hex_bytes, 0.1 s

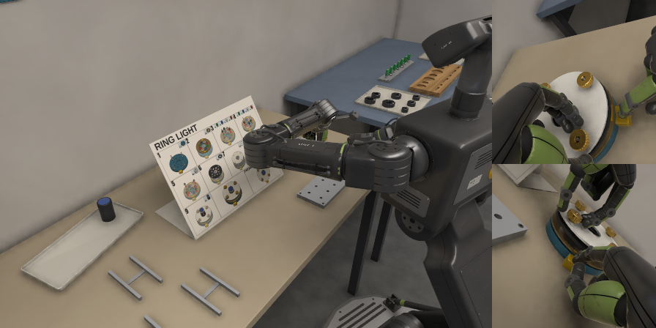R 363 772 1176, -30 94 12, -88 -33 35, 0, tips 33 78 94, 29 110 121, 5 40 64, -10 38 59, -22 38 55. L 244 710 1166, 0 100 1, 5 1 -100, 32, tips 15 -23 124, 24 -70 125, 7 -71 125, -10 -40 66, -21 -39 59. Base. Camera 1614, -1 55 83, 100 2 0

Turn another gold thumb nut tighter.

800800800800800800FFF800800800800800800800800800800800800800800800800800800800800800BE28017EB80080081D801800818800800800800800800800800800800
